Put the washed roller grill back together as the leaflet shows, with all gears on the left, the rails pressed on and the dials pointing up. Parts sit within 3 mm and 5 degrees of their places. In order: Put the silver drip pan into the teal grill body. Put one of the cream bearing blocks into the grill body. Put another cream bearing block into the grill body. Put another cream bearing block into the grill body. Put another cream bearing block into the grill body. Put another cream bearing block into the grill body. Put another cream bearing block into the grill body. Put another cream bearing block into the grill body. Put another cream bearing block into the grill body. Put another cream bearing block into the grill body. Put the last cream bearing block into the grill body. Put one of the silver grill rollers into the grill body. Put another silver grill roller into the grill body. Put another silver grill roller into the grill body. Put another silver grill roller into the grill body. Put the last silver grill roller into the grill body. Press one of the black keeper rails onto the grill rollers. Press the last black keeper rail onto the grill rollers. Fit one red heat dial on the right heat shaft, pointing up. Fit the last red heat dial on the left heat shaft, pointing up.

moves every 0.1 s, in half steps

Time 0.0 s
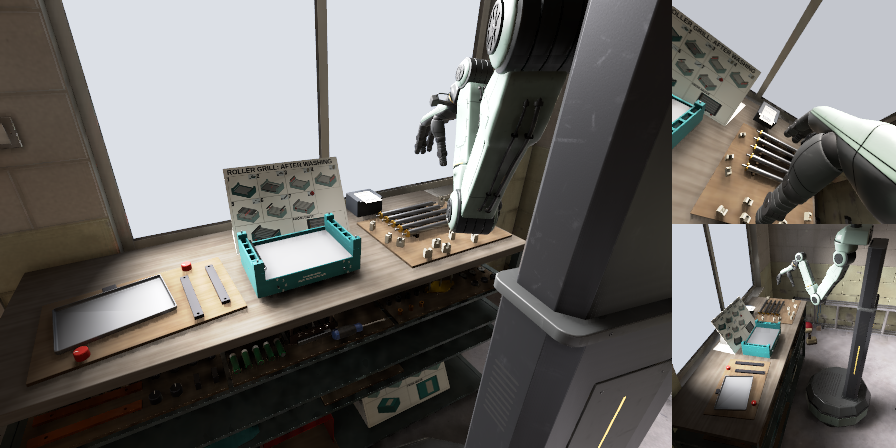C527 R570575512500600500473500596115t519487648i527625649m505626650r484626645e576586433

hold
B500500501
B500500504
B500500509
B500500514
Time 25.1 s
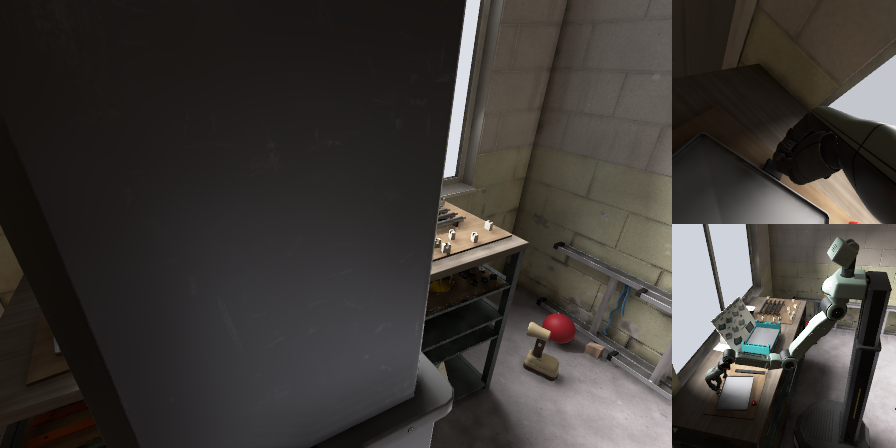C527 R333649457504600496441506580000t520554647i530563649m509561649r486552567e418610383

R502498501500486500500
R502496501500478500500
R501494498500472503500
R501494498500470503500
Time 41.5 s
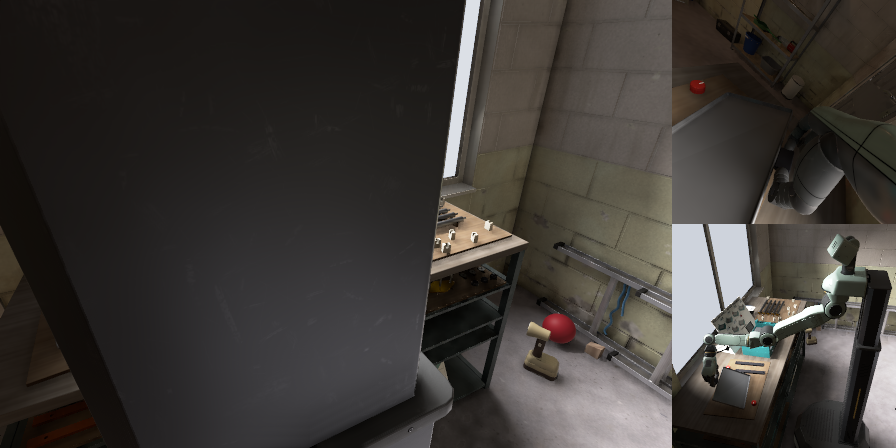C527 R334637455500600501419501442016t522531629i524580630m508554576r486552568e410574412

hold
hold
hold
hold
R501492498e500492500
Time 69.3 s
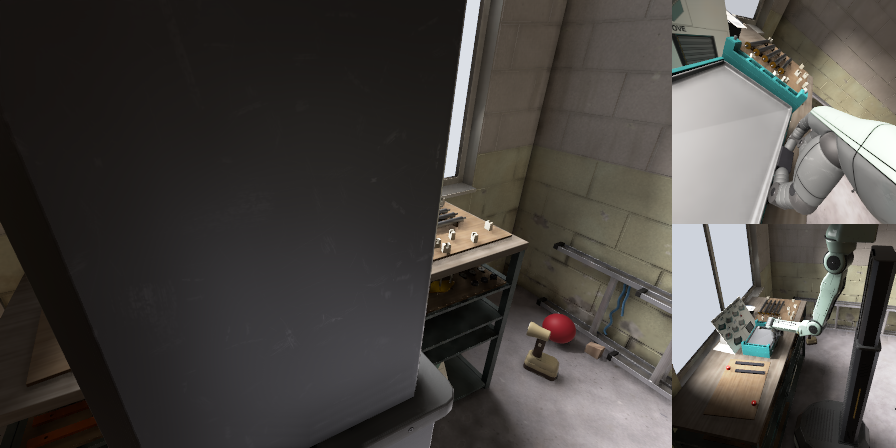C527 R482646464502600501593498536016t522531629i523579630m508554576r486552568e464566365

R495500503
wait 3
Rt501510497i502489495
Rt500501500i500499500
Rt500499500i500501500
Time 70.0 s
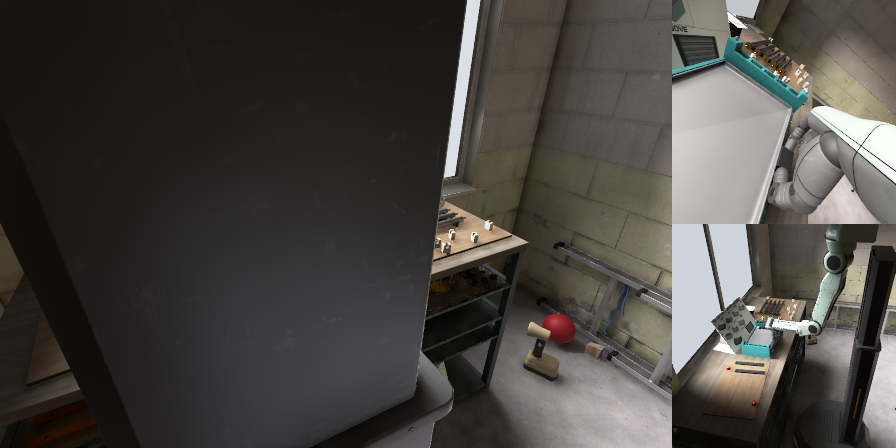C527 R482646464502600501593498536017t522531629i523581631m508554576r486552568e464566365

hold
R502498501500500500500t500499499i500499499
Rt500499499i500500499
Rt500495499i500504499m500500501r500500501
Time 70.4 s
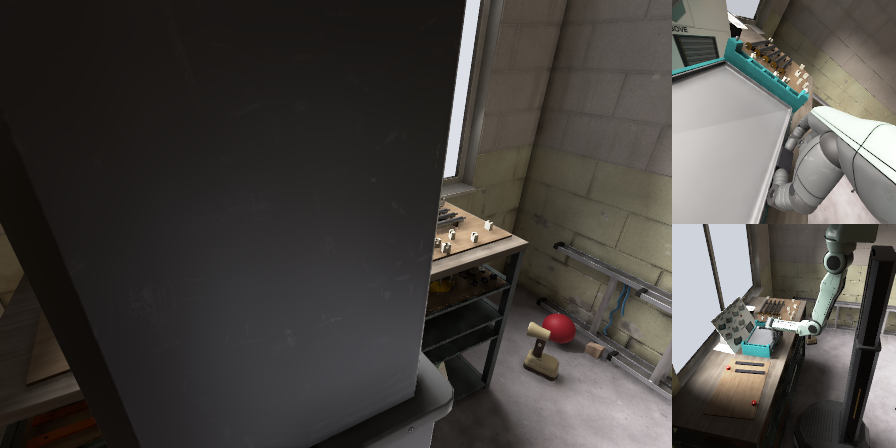C527 R482646465502600501593498536020t522529629i523582630m508554576r486552568e464566365

Rt500493500i499506500m500499506r500498505
Rt500495500m500500507r500499506
Rt500500501m500500507r500499506
Rt500502500m500500507r500499506
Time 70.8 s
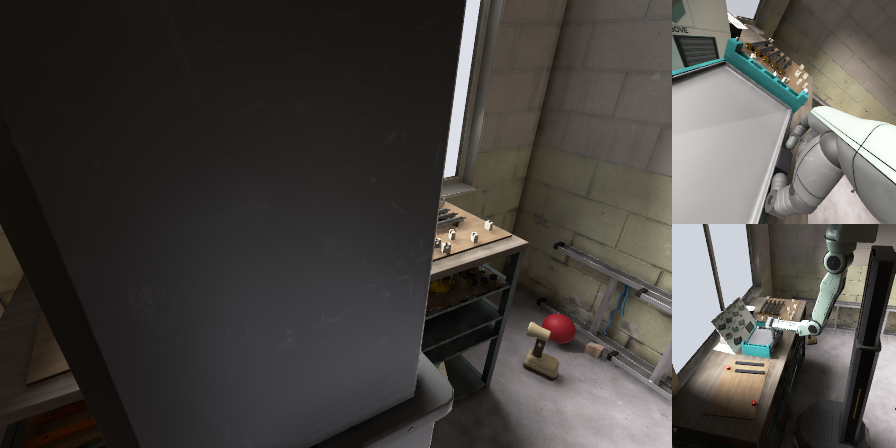C527 R482646465502600501593498536028t522523629i522588630m508553583r486551574e464566365

Rm500499506r500498505
Ri500499500
Rr500499502
hold
R500496500
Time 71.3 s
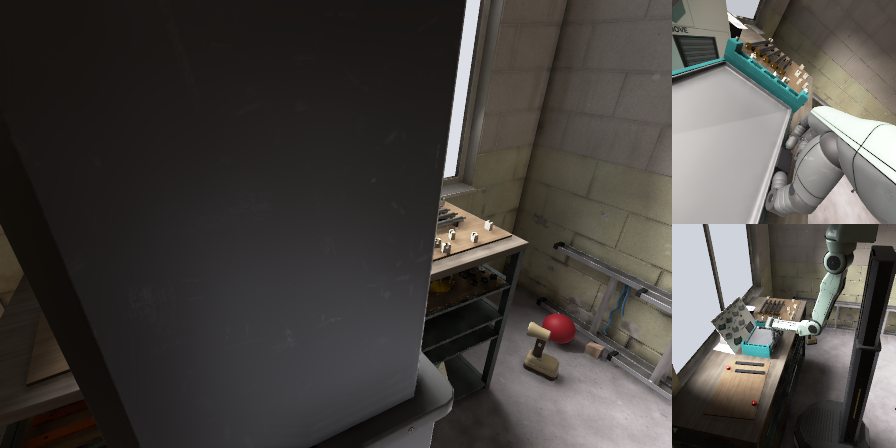C527 R482646465502600501593498536026t522525629i522587630m508552589r487548580e464566365

R500486500
R500476500
R500466500
R497458500500498500500
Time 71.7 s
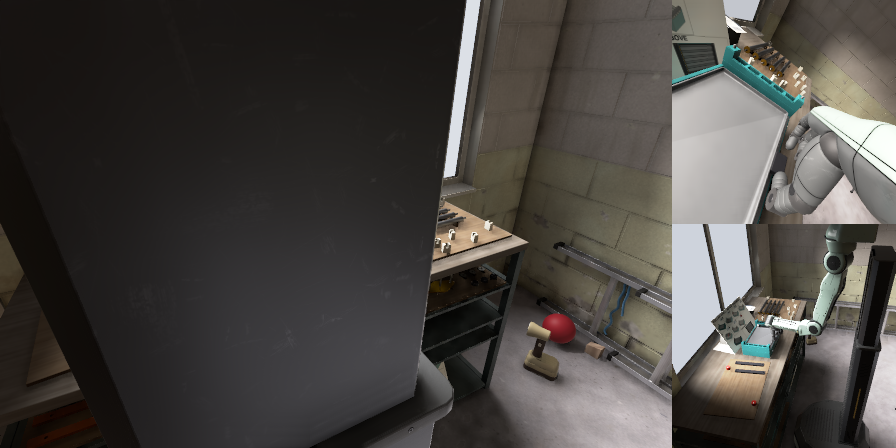C527 R482641465502600501593498536026t522525629i522587630m508552589r487548580e464566364

R492458501500496500500
R486458498500488500500
R481456497499476502500
R480456496499470502500
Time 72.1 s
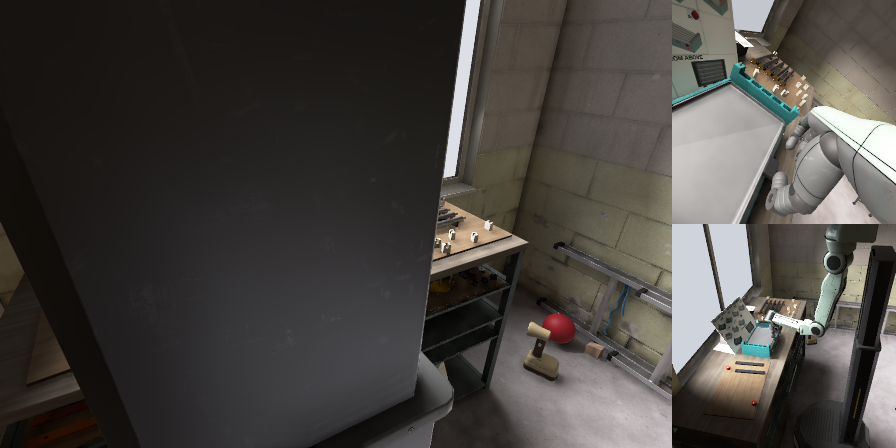C527 R479631465502600501589498546026t522525629i522587630m508552589r487548580e464567359

R480454493499468502500
R477454490499468502500
R475456492499468502500
R475458492499468502500
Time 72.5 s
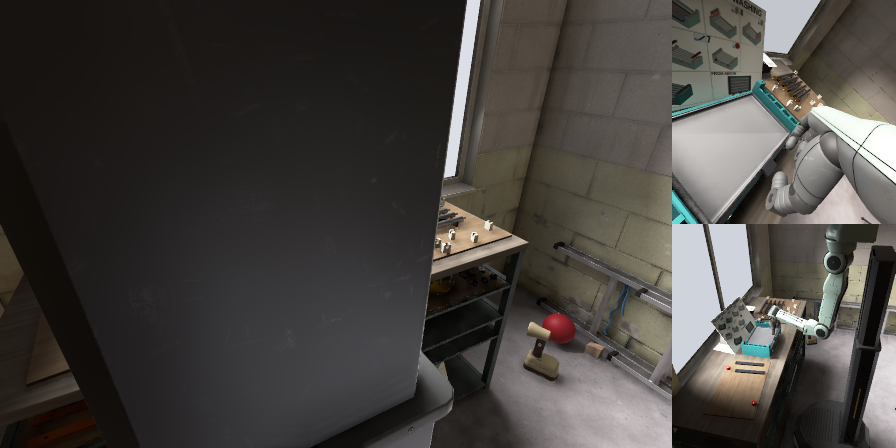C527 R473621463501600500575499567026t522525629i522587630m508552589r487548580e465568352

R474458493499468502500
R474462493499468502500
R474466496499468502500
R471476496499470502500
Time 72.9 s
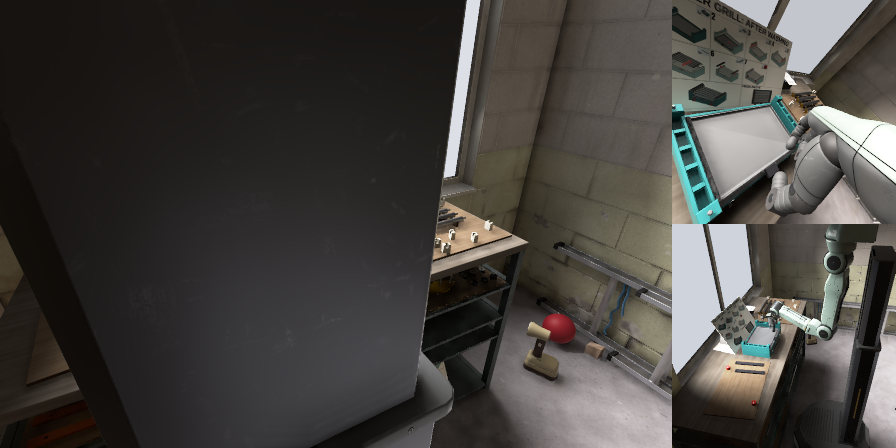C527 R467612462501600500556500583026t522525629i522587630m508552589r487548580e466568348

R470484498499470502500
R469490499500468500500
R469490499502468501500
R469492499500468503500
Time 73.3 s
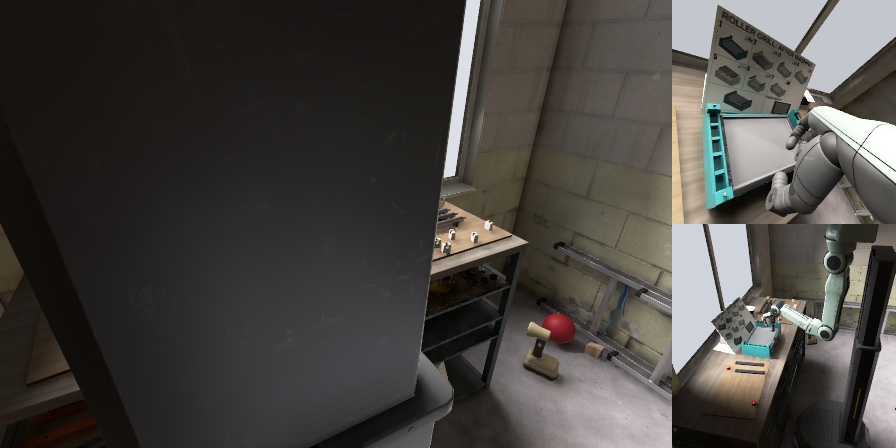C527 R460609461501600500534500594026t522525629i522587630m508552589r487548580e466568346

R470492501499468502500
R469492499500468500500
R467494498502468501500
R467496498499468502500
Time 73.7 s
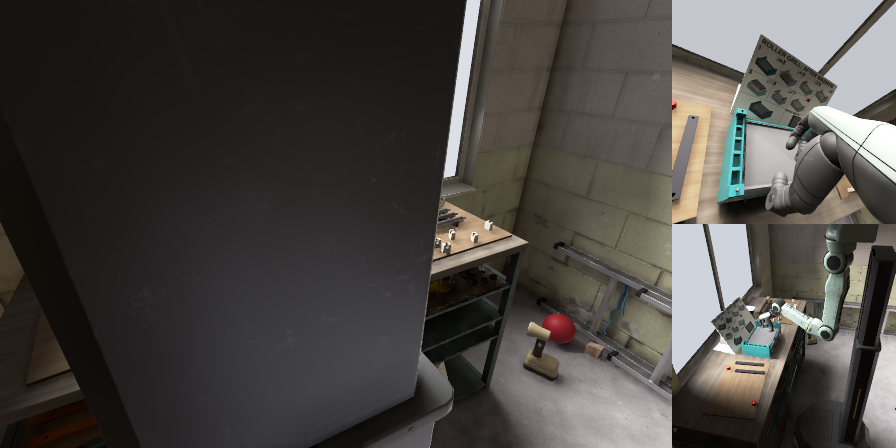C527 R452607461501600500509500600026t522525629i522587630m508552589r487548580e466568346

R469496496499468502500
R469494496502468501500
R467494498502468501500
R467492498499468502500
